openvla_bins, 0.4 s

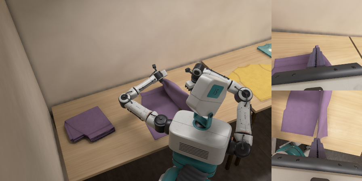R 385 50 1785, 1 69 72, 89 -34 31, 2. L 197 -104 2141, 14 0 99, 84 -53 -12, 4. Base. Camera 2278, -6 -75 -66

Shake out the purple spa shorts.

130 128 128 128 129 129 0 133 127 129 128 130 128 0 128 128 131
